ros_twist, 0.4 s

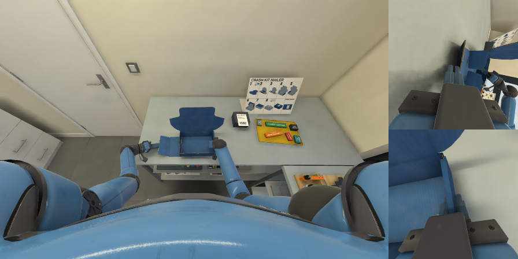R 525 -144 27, 49 2 -87, 2 -100 -1, 17. L 508 261 27, 42 -74 -52, 1 -57 82, 3. Base. Head 0 58. Camera 95 1 907, 53 0 -85, 0 -100 0

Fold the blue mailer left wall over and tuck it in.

right_twist: {linear: {x: 0.000, y: 0.000, z: 0.000}, angular: {x: 0.00, y: 0.00, z: 0.00}}
right_gripper: {position: 0.017}
left_twist: {linear: {x: 0.000, y: -0.037, z: -0.012}, angular: {x: 0.00, y: 0.00, z: 0.00}}
left_gripper: {position: 0.007}
cmd_vel: {linear: {x: 0.000, y: 0.001}, angular: {z: 0.003}}
head: {pan: 0.00, tilt: 0.00}
